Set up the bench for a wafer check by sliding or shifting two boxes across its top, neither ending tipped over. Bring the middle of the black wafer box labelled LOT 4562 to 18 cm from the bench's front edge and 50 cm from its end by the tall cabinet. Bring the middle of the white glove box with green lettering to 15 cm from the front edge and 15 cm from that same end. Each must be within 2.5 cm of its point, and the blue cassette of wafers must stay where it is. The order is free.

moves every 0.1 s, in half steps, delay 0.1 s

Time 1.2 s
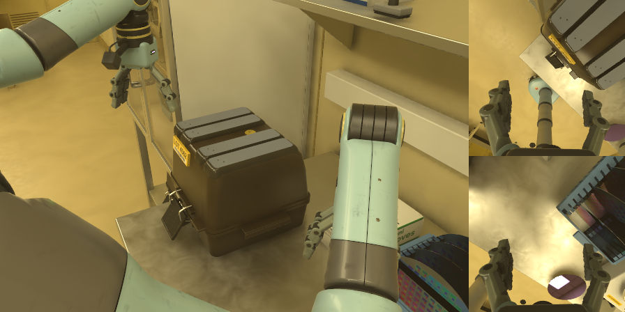C532 R544621362500600500594500467104e518591292 L454588441501600501594500467104e403545380

hold
R491496508503498500500 L491500502502500499500
R480492520508494501500 L480502507504500499500
R462486539517490501500 L465504515509500498500
R444480557524486500500 L450504522513500497500
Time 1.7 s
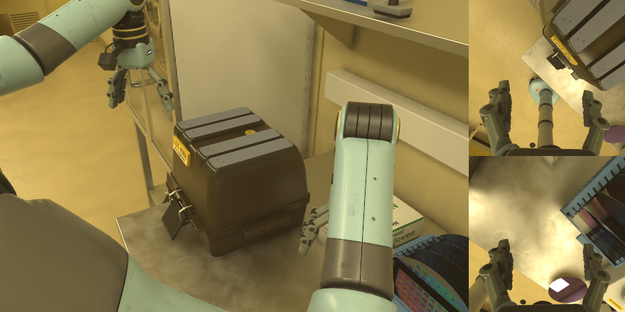C532 R541620365500600504595502469104e518592292 L451588442501600503594500467104e403548380

R432474571528482502500 L436506527516500494500
R427472577531480502500 L424508532516500494500
R425472579532480504500 L421508535519500494500
R425474579534480502497 L421508535520500496500
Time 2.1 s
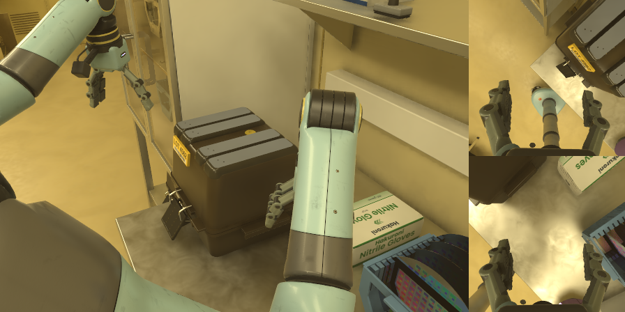C532 R528615380497597524598507483104e511596297 L438589448506599514594499466104e398563378

R425472579534480502500 L423508533519500494500
R425472582532478504497 L423506533519498494500
R429472586531480502500 L427506532517498495500
R433474591528480502500 L437506529516500497500
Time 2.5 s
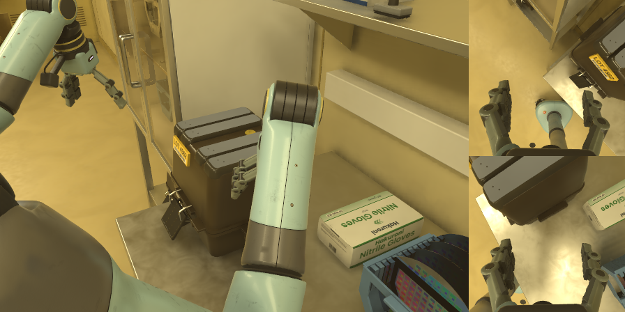C532 R512609397490589544599511500100e500600305 L422590456510596528594499467104e389574377

R443478595525482502500 L450504522511500498500
R450480600523484501500 L465502515509500498500
R458484604520486501500 L481500509
R465486605517486501503
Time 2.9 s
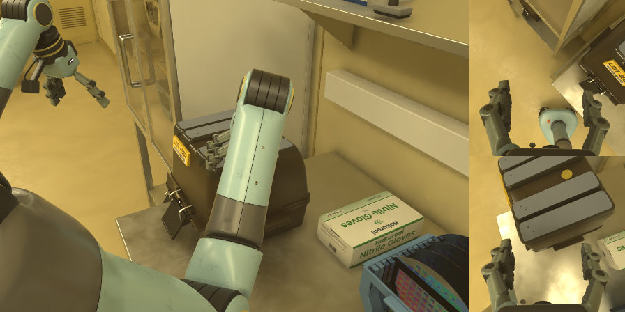C532 R501605417483580557598511514100e489599317 L413591460512593535594500467104e381580377

R473488609513488499500
R479490609510490499500
R482492609510490499495
R483494608508490501500 L499500498
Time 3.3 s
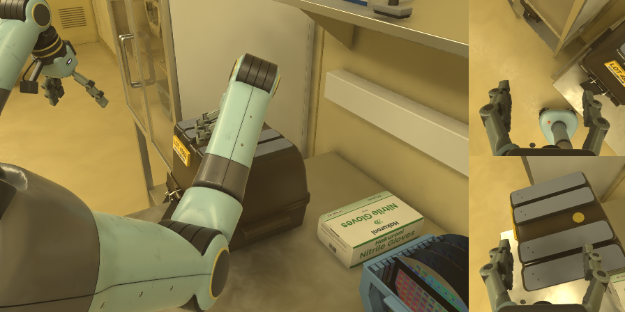C532 R495603440478576562597510524103e483590333 L412591460512593535594500467104e380580377

R482500601507492499500
R483510590507496499500
R484518567504498499500
R486520544
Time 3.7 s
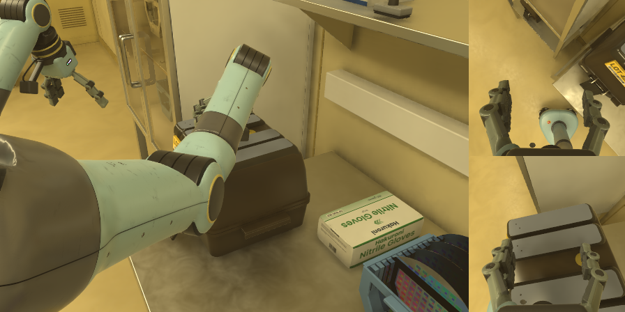C532 R491604460474573564595508529098e482574347 L412591460512593535594500467104e380581377

R492516521
R497510505
hold
R502500499
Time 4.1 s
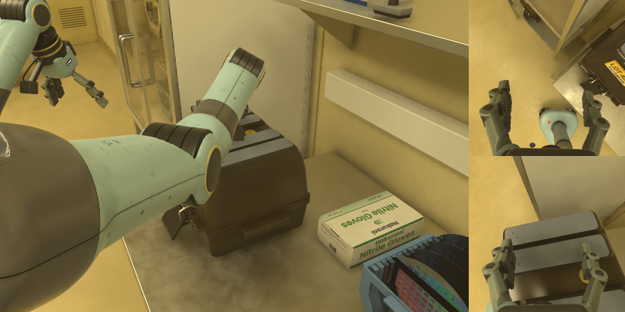C532 R489606465474572564595508530098e482567351 L412591460512593535594500467104e380581377

hold
hold
R502510499
R502526499
R499530498
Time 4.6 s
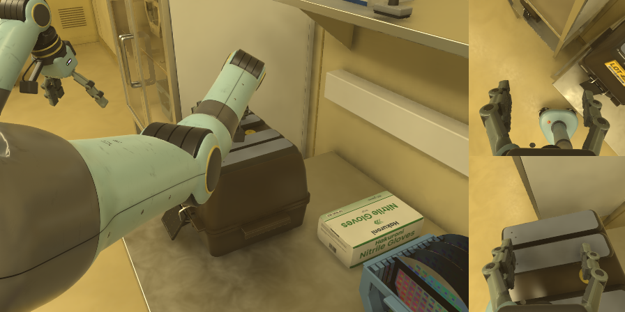C532 R490608465474573564595508529098e482567351 L412591460512593535594500467104e380581377

R499526498
R493530495
R487530488
R474530480
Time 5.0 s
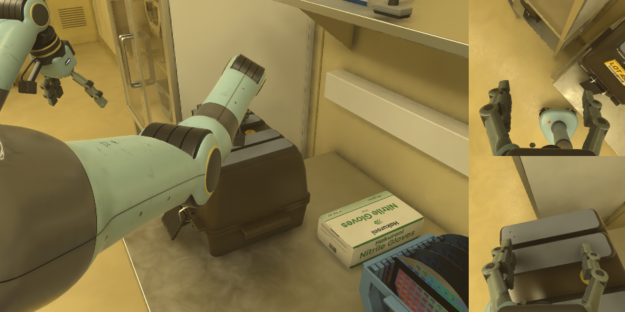C532 R489609465474571565595507529099e482567351 L412591460512593535594500467104e380581377

R463530466
R455530452
R452530439
R457528426
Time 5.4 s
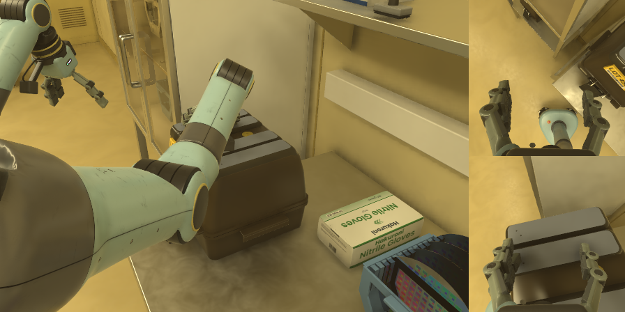C532 R483609459475571566595506529096e477577346 L412591460512593535594500467104e380581377

R467528417494498502497 L501500502
R479528409
R489528406
R498528403 L502498499
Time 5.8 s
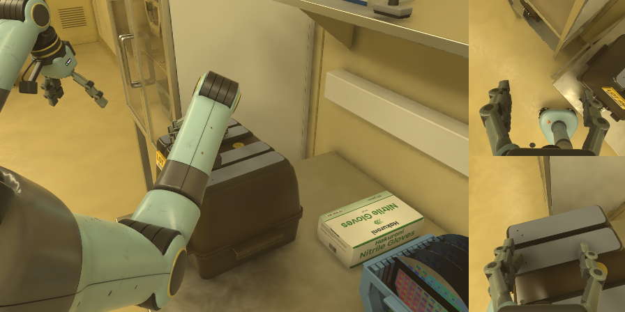C532 R478609444475570566595506530094e470592335 L412592460512593535594500467104e380580377

R508528406
R513528406
R516528406
R520528405491500502500
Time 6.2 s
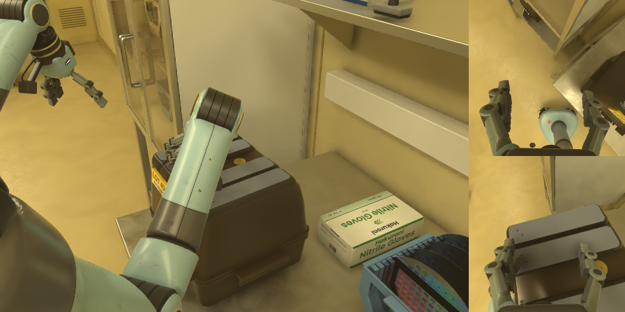C532 R479609426475570567595506530093e469602321 L412591460512593535594500467104e380580377

R522528406
R523528405491500502500
R525528407
R527528407
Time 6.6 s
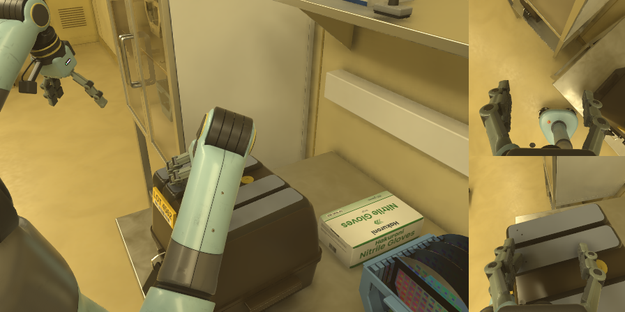C532 R482609408474570567595506531093e475608306 L412591460512593535594500467104e380580377

R530528407
R532528406
R533528407
R536528410
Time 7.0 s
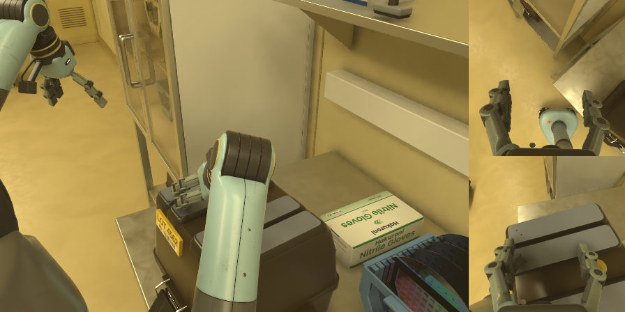C532 R488609391473570566595506531093e487610288 L412591460512593535594500467104e380581377

R538528413
R538526419492500499500
R540526428
R537526439492500499500
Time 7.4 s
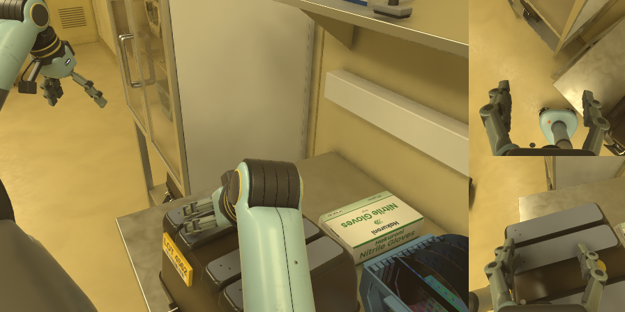C532 R494609376473570566595507531093e507601266 L412591460512593535594500467104e380581377

R535526448
R528526459
R525526468
R520526477
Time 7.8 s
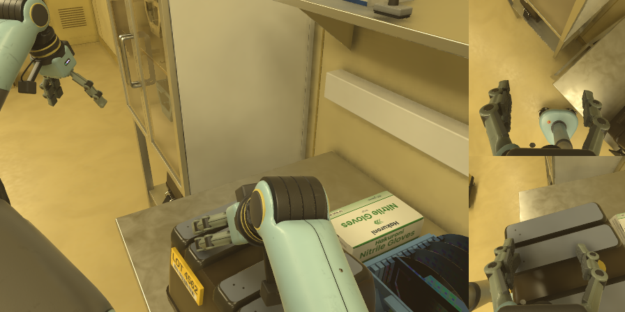C532 R498609368472570566595508532093e522584253 L411591460513593535594500467104e380581377

hold
hold
R511526488495500497505
R512524484495502497503
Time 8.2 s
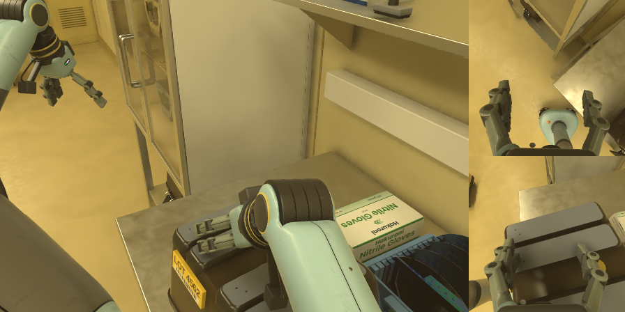C532 R499609367472570565595508532094e525580251 L411591460512593535594500467104e380581377

R511522477495504497500
R509522471495506497496
R508522469496508498500
R507522475
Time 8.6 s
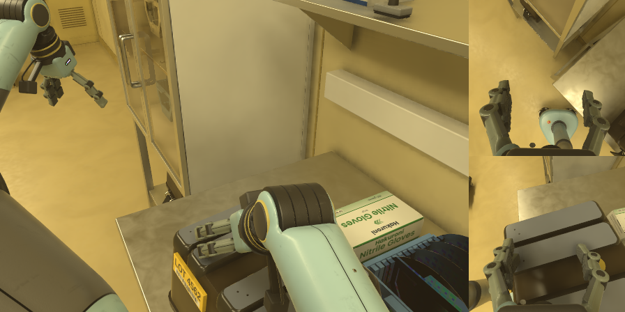C532 R500609365474570566595507529095e528575249 L412591460512593535594500467104e380581377

R507522478 L504500499
R505522482493504501500
hold
R505522485
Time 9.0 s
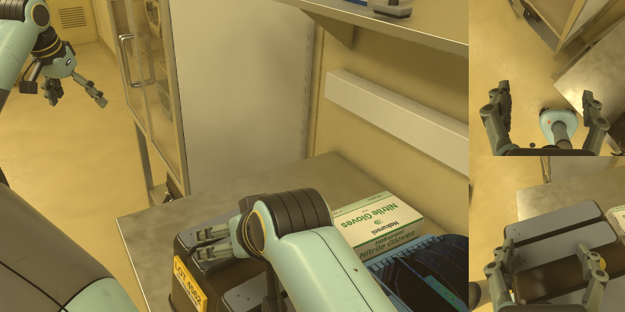C532 R500609363476570567596507527095e531569246 L412592460512593535594500467104e380581377

hold
R507518486
R507502486
R509482489493504501500
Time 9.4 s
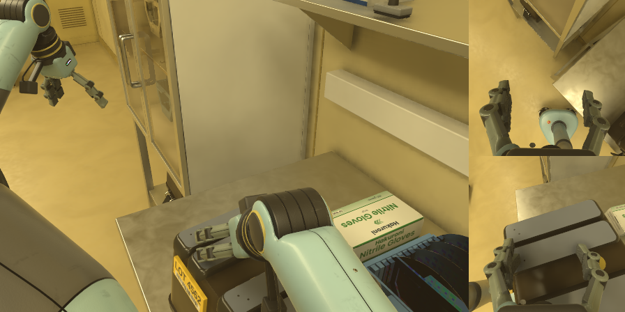C532 R500609363476571567596507527094e531569246 L412592460512593535594500467104e380581377

R524460509493510501503
R540450534493518501500
R559468555491528502497
R573492569490534504484
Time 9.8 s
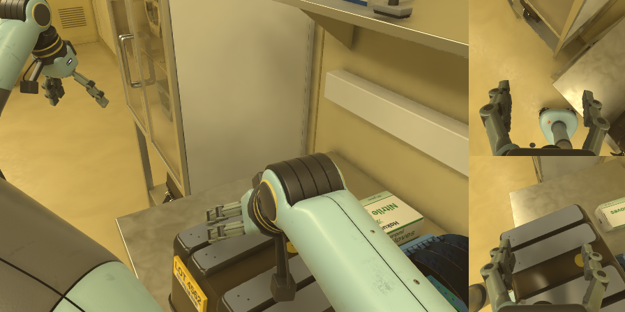C532 R506602366481574565598509518102e535564250 L412591460512593535594500467104e380581377

R580506570488536505500 L502500499
R582508572488538505484
R579508572487540503500
R579508572487540503493
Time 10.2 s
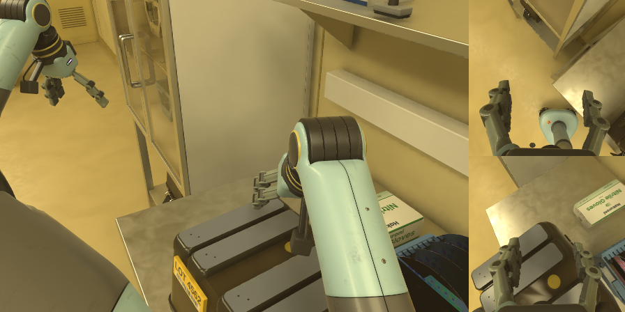C532 R523603380494579562599514492082e524586268 L412591460512593535594500467104e380581377

R579508572489538502500
R579508569489538502494
R574512566489540502500
R570514561489540502496
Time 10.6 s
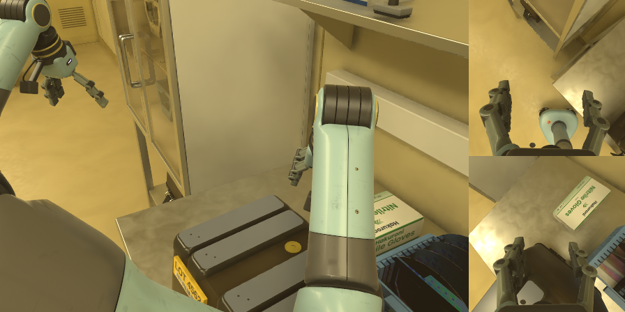C532 R539604395506584554592516465070e516593293 L412591460512593535594500467104e380581377

R564520558490540501500 L497500500
R559522555492540499497
R551528549494540500500
R544532541496540498500
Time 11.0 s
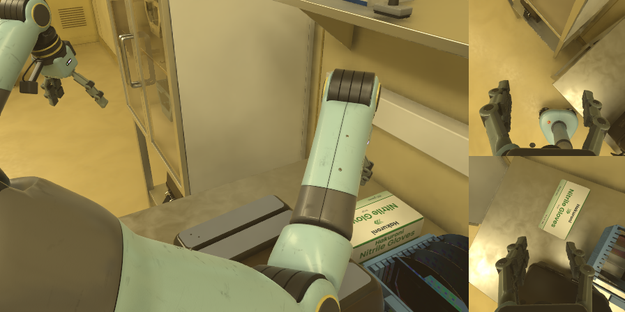C532 R552609407518588544579514440063e511589313 L412591460512593535594500467104e380581377

R537538536495540497500
R533540535495540497497
R531542532496540498500
R529544530497540497500
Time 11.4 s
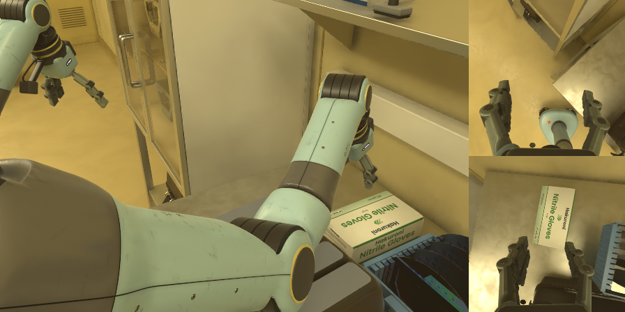C532 R560617415529589534559511420060e506584325 L412591460512593535594500467104e380581377

R527542527497538497500
R522538526497536497497
R517528520497528497500
R509520513497518497500
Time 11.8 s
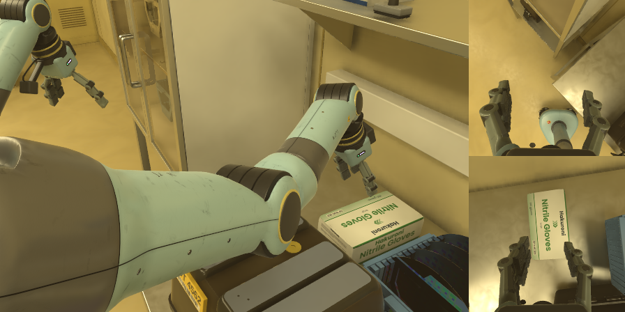C532 R565626420537590523536509407057e504574337 L412591460512593535594500467104e380581377

R505510506499508498500
hold
hold
hold
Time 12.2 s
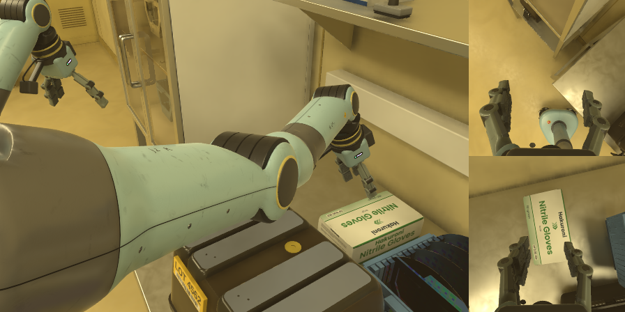C532 R566627422539590520531508405057e504566342 L412591460512593535594500467104e380581377

L500500500
R499508498e499512498 L500508500e500510500
R499524498e499528498 L500522500e500524500
R499542498e500542500 L499540498e500540500
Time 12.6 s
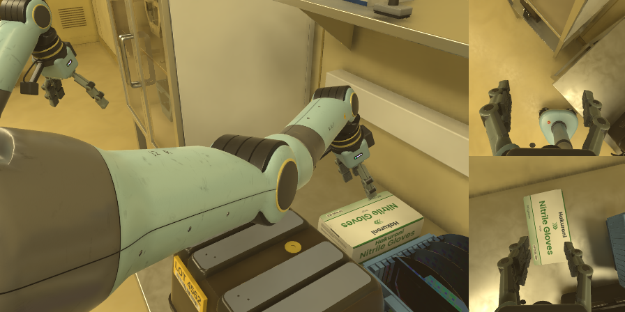C532 R566629422539590520531508405057e504567342 L412593460512593535594500467104e380581377

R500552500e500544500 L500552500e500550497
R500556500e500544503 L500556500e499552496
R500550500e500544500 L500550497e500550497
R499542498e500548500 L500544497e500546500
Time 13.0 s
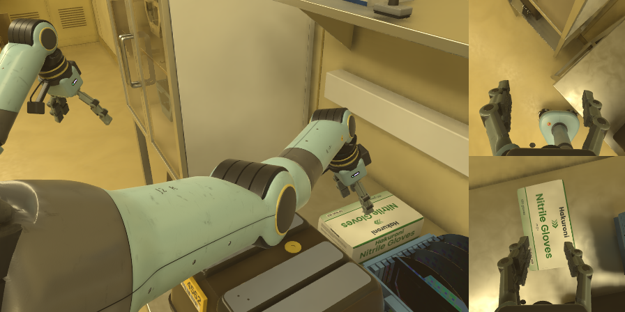C532 R566640422539590520531508405057e504575342 L412604460512593535594500467104e380590377

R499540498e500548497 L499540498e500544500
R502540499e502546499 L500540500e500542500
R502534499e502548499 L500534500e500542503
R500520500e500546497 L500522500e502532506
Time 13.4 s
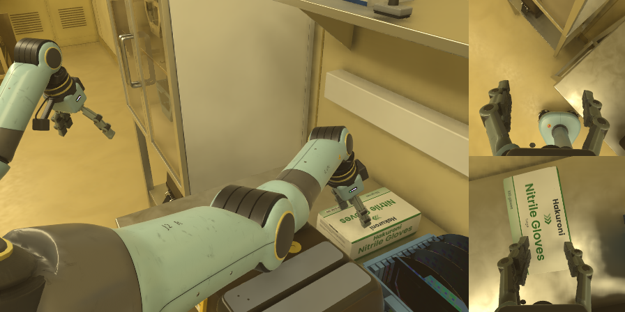C532 R566648422539590520531508405057e504585342 L412612460512593535594500467104e380600377

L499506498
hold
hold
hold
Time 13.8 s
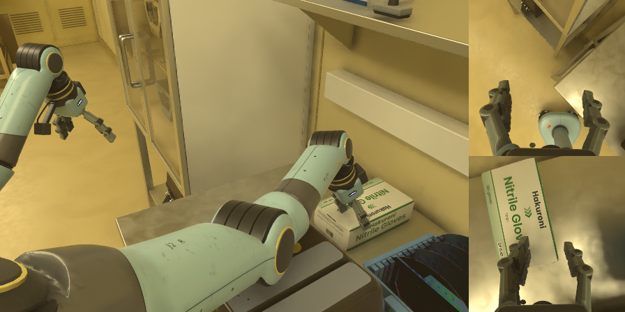C532 R566650422539590520531508405057e504591342 L412614460512593535594500467104e380604378

hold
R495502507502494499496
R492502515503486497488
R490502525504478499500
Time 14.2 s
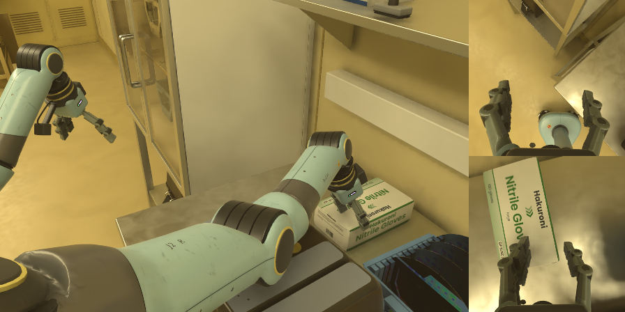C532 R566650423539590522534508406053e504591342 L412614460512593535594500467104e380604377

R490500530506474498494
R491500526506478498500
R490502516504484499500
hold
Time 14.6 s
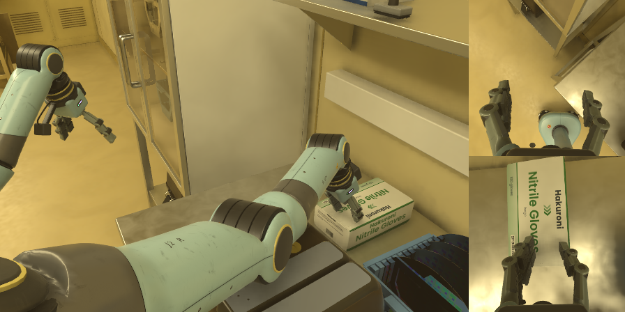C532 R564651428536588531548510413042e503590342 L412614460512593535594500467104e380604377

R498500501500496500500
hold
hold
R500510500
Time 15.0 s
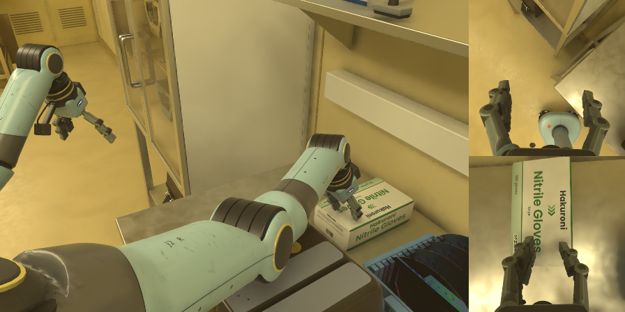C532 R563651429535588532551511415042e503590342 L412614460512593535594500467104e380604377

R500522500
R499524498
R497526497
R493528498497500503500
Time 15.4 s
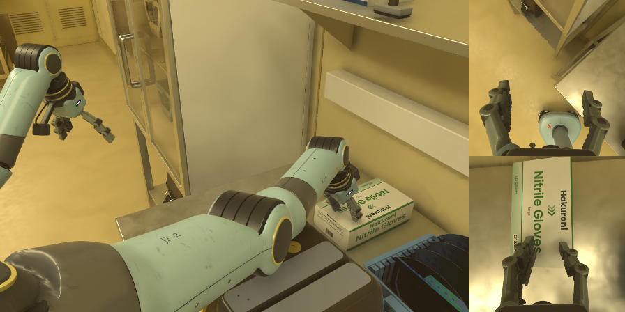C532 R564652429536587533551511415042e503588343 L412614460512593535594500467104e380604377

R486528502
R474526504497500505500
R463528506495500507500
R457528506494498508500
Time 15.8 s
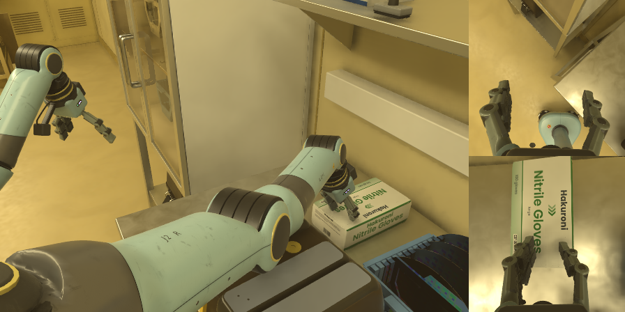C532 R561652430535588532551511414042e503587344 L412614460512593535594500467104e380604377

R454528506494498508500
R443528508492498509500
R434528510492500509500
R429528510491500511500
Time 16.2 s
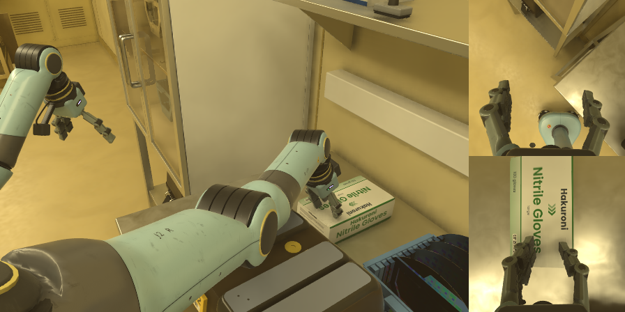C532 R552652433531590529551510415042e499587346 L412614460512593535594500467104e380604377

R426528509491498511500
R422528508488498511500
R422528508488498511500
R422528505489498512500
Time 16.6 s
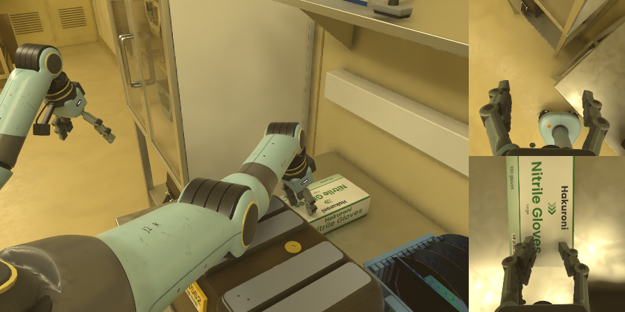C532 R537652436526594524551508414041e493587350 L412614460512593535594500467104e380604377

R419528505489498512500
R421528500489500509500
R422528499489500509500
R417528496489498509500
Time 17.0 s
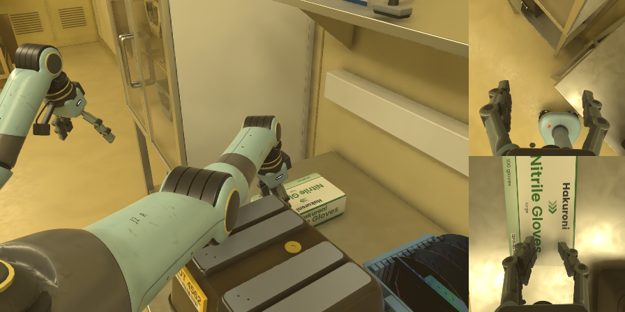C532 R522653438520596519550506414040e487584353 L412614460512593535594500467104e380604377

R422528494489498509500
R418528492489498512500
R423528491489500509500
R420528488488500511500
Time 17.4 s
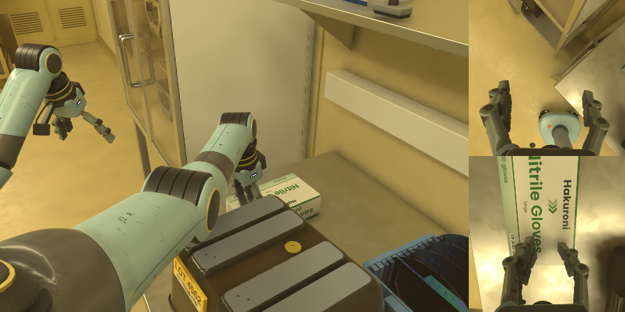C532 R507653438513598513551505414040e481585355 L412614460512593535594500467104e380604377

R419528486488498511500
R423526482486498512500
R422526481488500513500
R418526476486500518500
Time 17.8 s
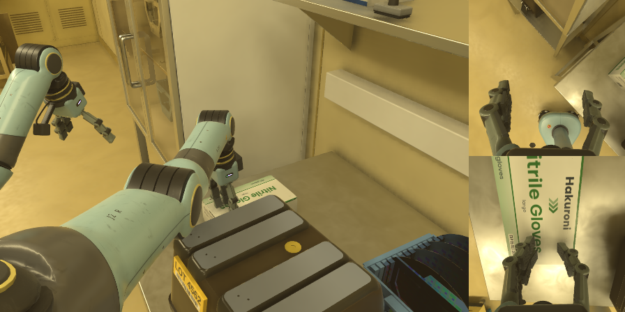C532 R492653437506600506551502414039e475584356 L412614460512593535594500467104e380604377

R417524475486498520500
R422522472487498525500
R425520470487498527500
R431518467487498530500
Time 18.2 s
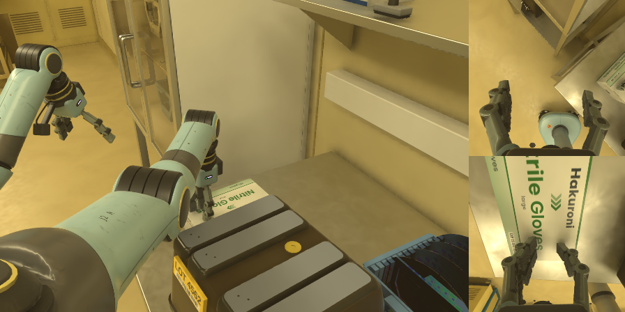C532 R476654434491600499551504414038e470586356 L412614460512593535594500467104e380604377

R440520468488498529500
R443520468487498530500
R450518470487498527500
R455518470487498525497
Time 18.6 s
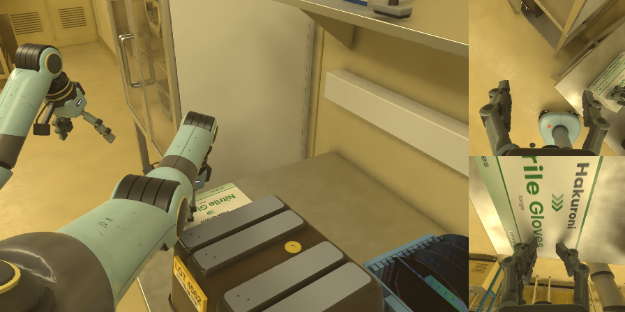C532 R464653429472596493551508414037e469588355 L412614460512593535594500467104e380604377

R461518471489498523500
R469518474489498521500
R475518477490498516500
R480518483492500512500
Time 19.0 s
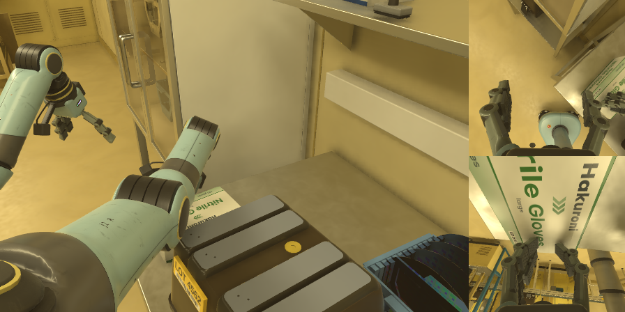C532 R458653425459590487551511415035e470588355 L412614460512593535594500467104e380604377

R483518483492500509500
R491518487
hold
hold
